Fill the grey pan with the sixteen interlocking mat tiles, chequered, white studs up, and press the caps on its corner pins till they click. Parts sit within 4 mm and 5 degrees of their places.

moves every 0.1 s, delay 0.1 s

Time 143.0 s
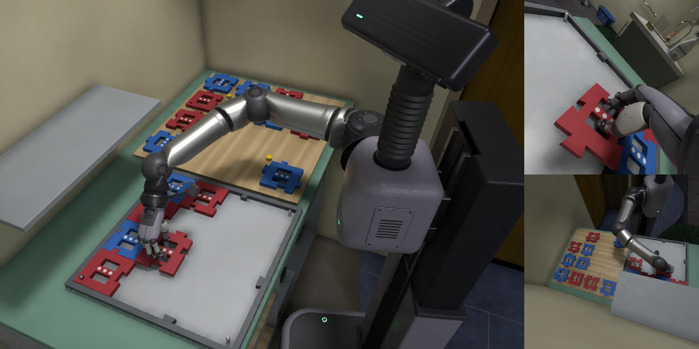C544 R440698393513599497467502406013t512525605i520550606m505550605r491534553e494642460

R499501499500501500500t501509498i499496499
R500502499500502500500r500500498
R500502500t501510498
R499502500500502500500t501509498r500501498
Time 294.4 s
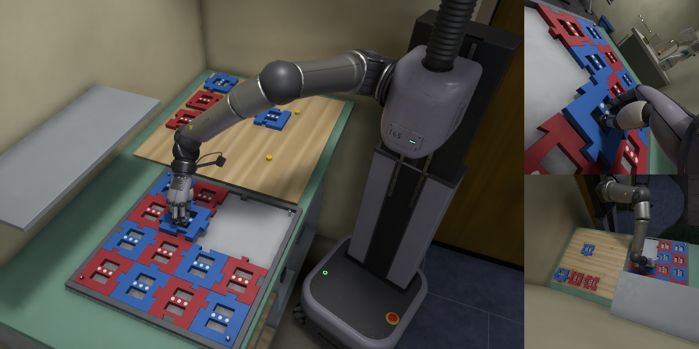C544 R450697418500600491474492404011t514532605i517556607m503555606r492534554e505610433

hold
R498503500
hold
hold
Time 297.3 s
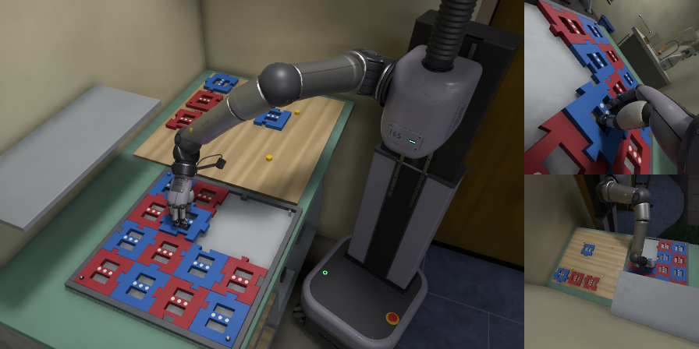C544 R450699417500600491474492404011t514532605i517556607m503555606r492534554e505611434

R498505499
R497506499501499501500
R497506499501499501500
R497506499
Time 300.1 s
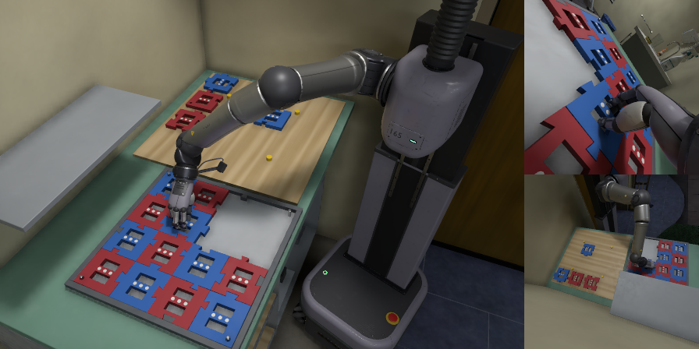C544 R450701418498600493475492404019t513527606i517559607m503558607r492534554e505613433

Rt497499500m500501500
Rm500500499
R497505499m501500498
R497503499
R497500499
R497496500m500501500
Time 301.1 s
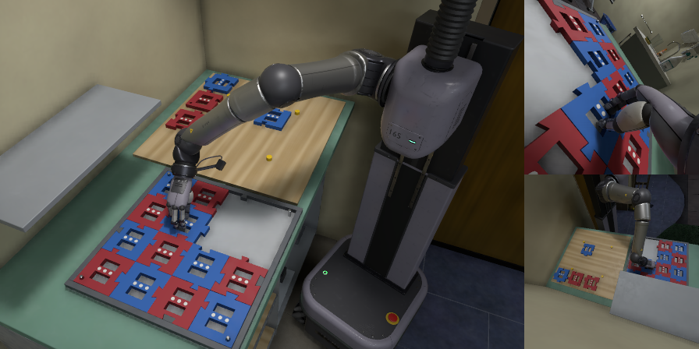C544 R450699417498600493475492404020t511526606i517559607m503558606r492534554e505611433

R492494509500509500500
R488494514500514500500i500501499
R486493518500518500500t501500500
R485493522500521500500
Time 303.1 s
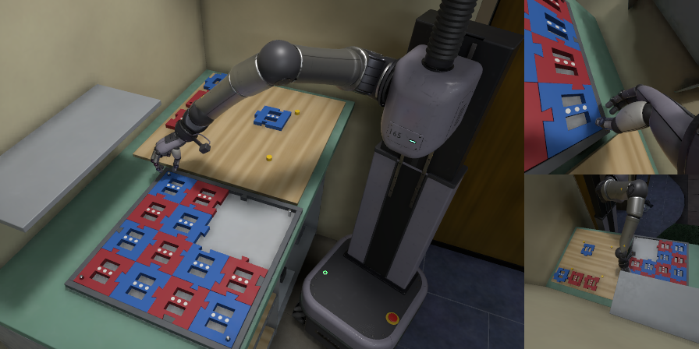C544 R433691461490600501401491487021t516526606i517561605m503558605r492534554e504602440

R492503534501524500500
R492503534501524500500
R493503534501524500500
R494503534501524500500
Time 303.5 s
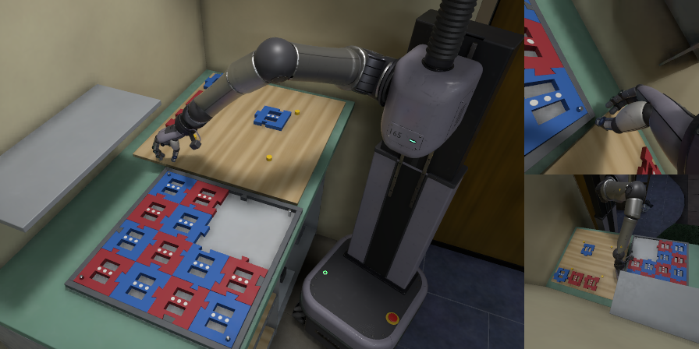C544 R432691470491600504401491511021t516526606i517561605m503558605r492534554e502602442

R495503534501524500500
R496502534501524500500
R497501533501524500500
R497501533501524500500
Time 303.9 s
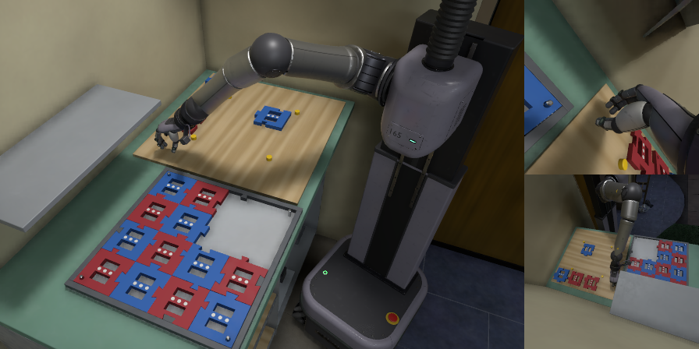C544 R431692483492599507409490540021t516526606i517561605m503558605r492534554e500601448

R497502533501524500500
R497504532501525500500
R498504531501524500500
R499504530501524500500
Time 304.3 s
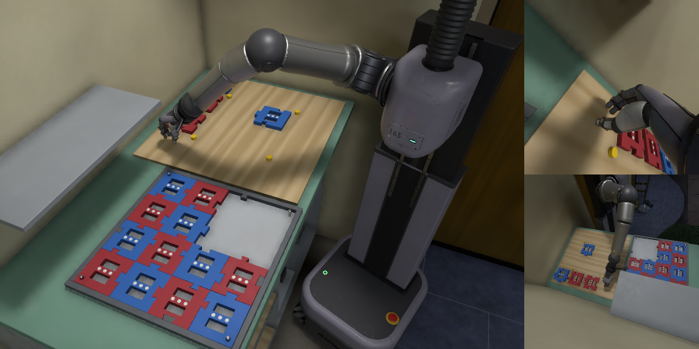C544 R430691493494599509421490561021t516526606i517561605m503558605r492534554e498601452

R501503530501524500500
R502502528501524499500
R502502528501524499500e499496511
R501501529500524499500
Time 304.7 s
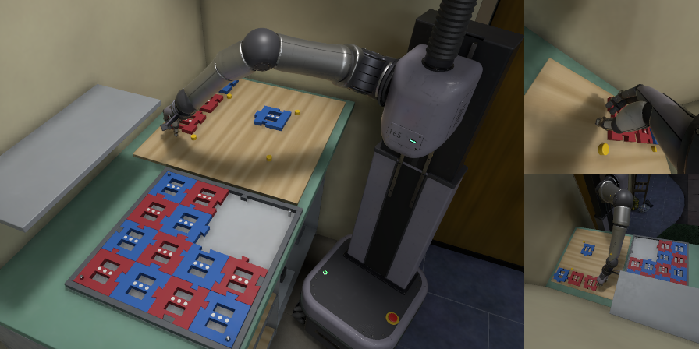C544 R432691504498599512443489582021t516526606i517561605m503558605r492534554e495604459

R501502529500524500500
R501503527500524500500
R501504523501524499500
R501505520501524499500
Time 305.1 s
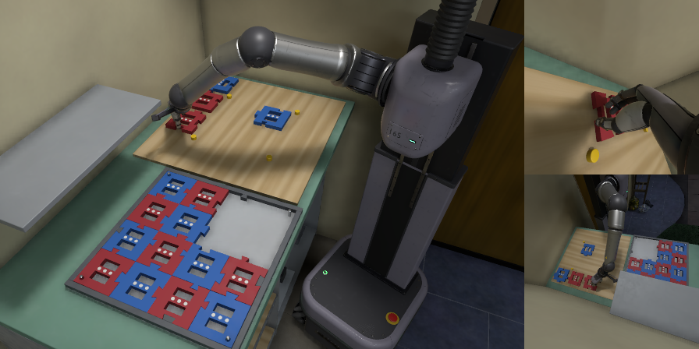C544 R433691512500599512464489593021t516526606i517561605m503558605r492534554e493606464

R500505518501524499500
R499504517501524499500
R498503516500524499500
R499503515500524499500
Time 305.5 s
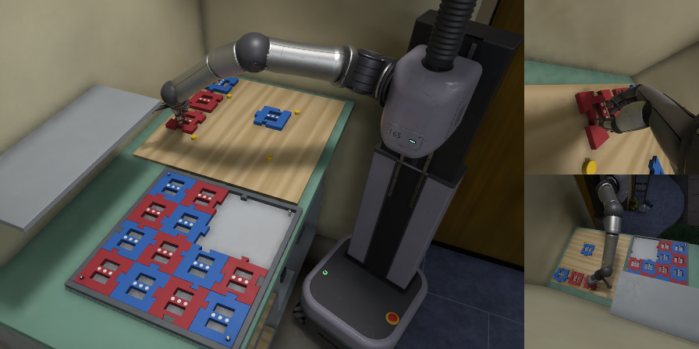C544 R434692519505599512494488599021t516526606i517561605m503558605r492534554e491614470

R498504514500523499500
R497505512500521500500
R496506510500519500500
R495506508500515500500
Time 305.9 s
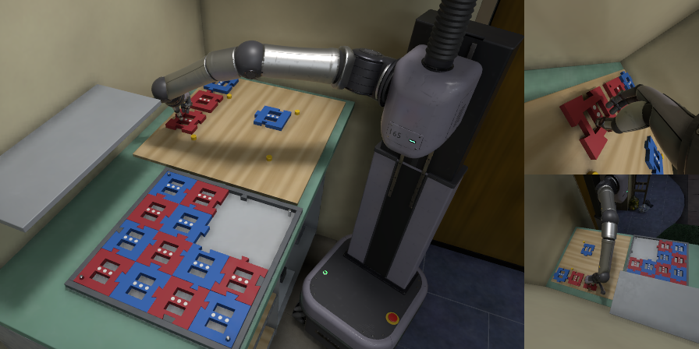C544 R435692524508599510519489597021t516526606i517561605m503558605r492534554e490622476

R494507505500511499500
R494508502
R493509500
R493509499
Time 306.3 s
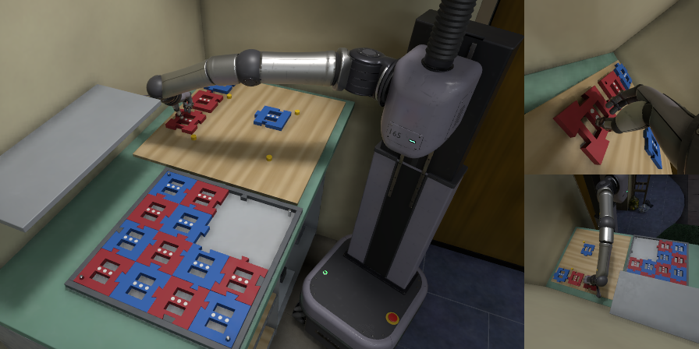C544 R435693525510599509531488594021t516526606i517561605m503558605r492534554e490628480

R493508499500500500500
hold
hold
hold
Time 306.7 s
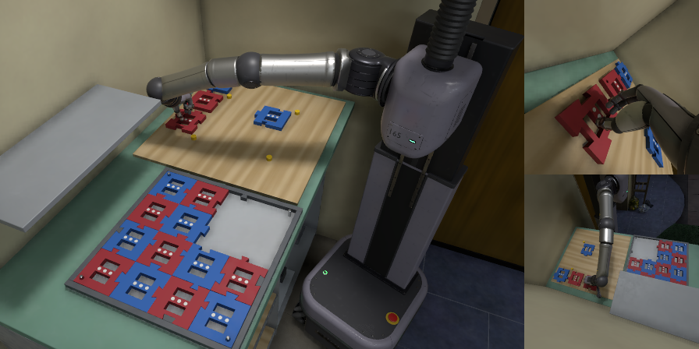C544 R435694525510599509531488594021t516526606i517561605m503558605r492534554e490629480

Rt498501500m500503500
Rt497504499
Rt497504499
Rt499504499
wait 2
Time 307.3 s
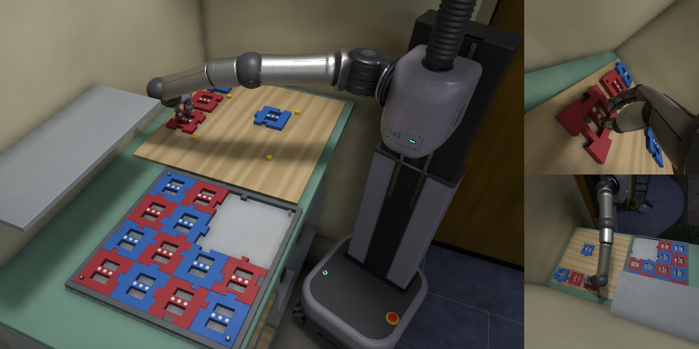C544 R435694525509599509531488594019t513530605i517561605m503561605r492534554e490629480

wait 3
R492509501
R492513501500501499500
R492517501
R492517500
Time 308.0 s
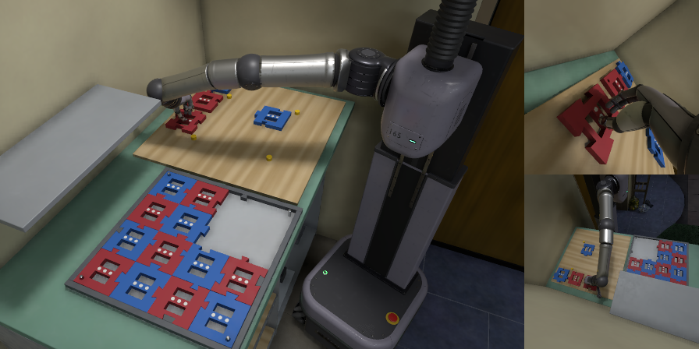C544 R435696525510599509532488594018t513531605i517561605m503561605r492534554e490632481

R492516500
R491514500
hold
R491508501
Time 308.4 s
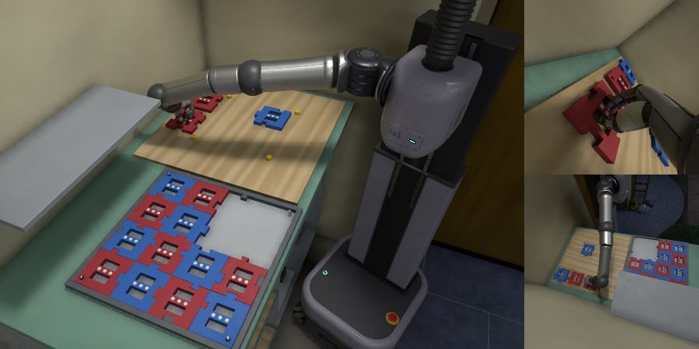C544 R435699525510599509532488594018t513531605i517561605m503561605r492534554e491636482

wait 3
Rt499500499
hold
R490505501
hold
R490505502
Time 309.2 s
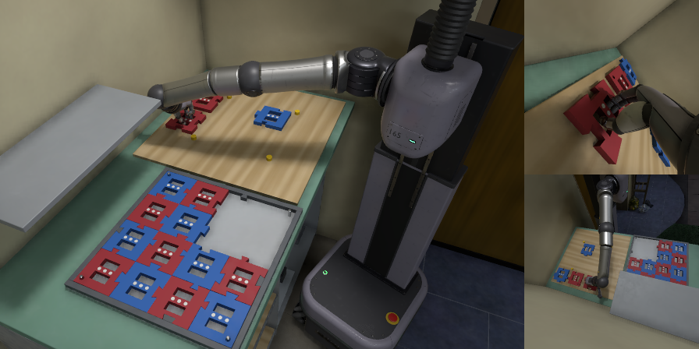C544 R435700525510599509532488594018t512531604i517561605m503561605r492534554e491637482

R490505501500499500500t500500501
hold
R491505501
R491505501t501500500
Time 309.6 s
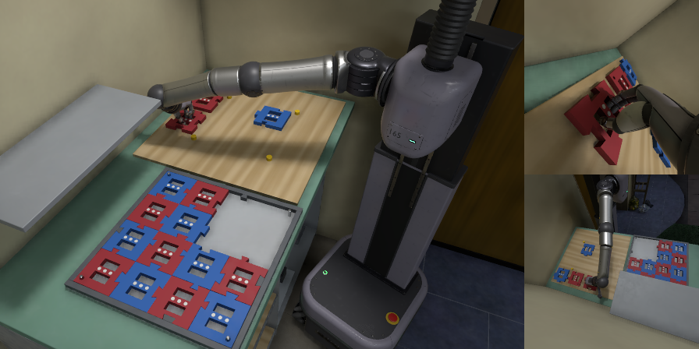C544 R435700525510599509531488594018t512531605i517561605m503561605r492534554e491637482

Rt502504499i500494500m500492500
Rt504514495
Ri500494500
Ri501493500m500494499
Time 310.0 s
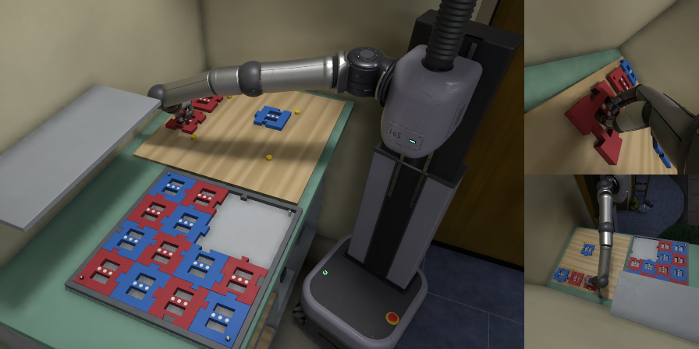C544 R435700525510599509531488594012t513533604i517558606m503557606r492534554e491636482

Rt502511496m500492498
Ri501491499
Rt501512496
Rt500512496
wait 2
R491501501
R491496501
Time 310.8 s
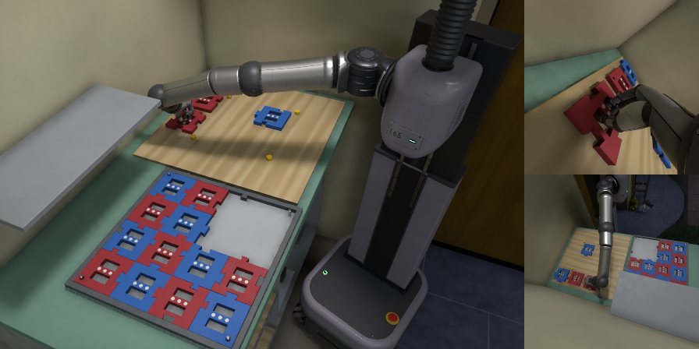C544 R435700525510599509531488594011t514533605i519557607m503556607r492534554e491636482

R491489501500501499500
R492485501500500499500
R492486500500497499500
R493491497500493499500
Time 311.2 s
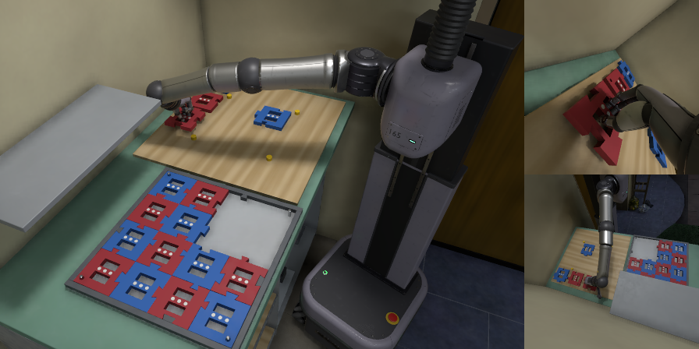C544 R435695525510599509531488594011t514532605i519557607m503556607r492534554e490631481

R492493494501489499500
R492495491501485500500
R492495489501481500500
R493495487500478500500
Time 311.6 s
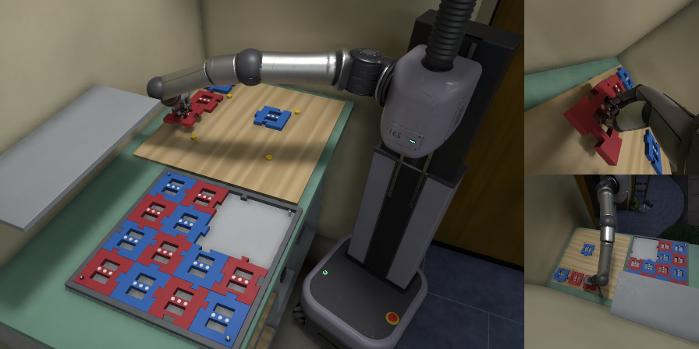C544 R434692523509599511519488597011t514532605i519556607m503556607r492534554e490622475

R494496485500477500500
R494497483500476500500e509458476
R493499480500476500500e510463477
R492500478500476500500e510467477
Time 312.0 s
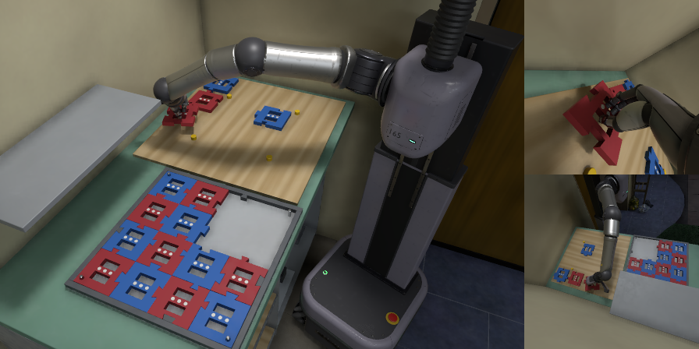C544 R433690519506599513493488599011t514532605i519556607m503556607r492534554e491612469

R492501477500476500500
R493501476500476500500
R494501475499477500500
R494502473499477500500
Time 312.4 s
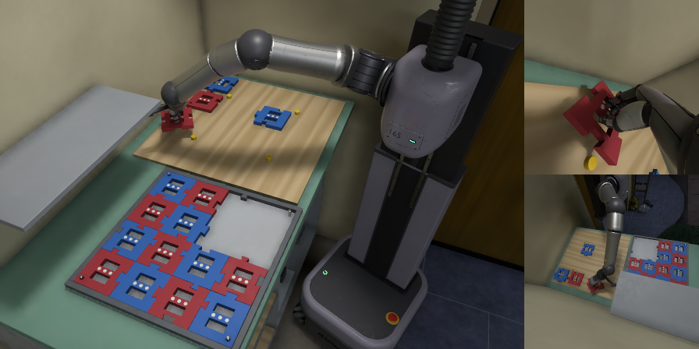C544 R431689512502599514467488594011t514532605i519556607m503556607r492534554e493606464

R494502471499476500500
R495502470500476500500
R496501469500476500500
R497501468500476500500
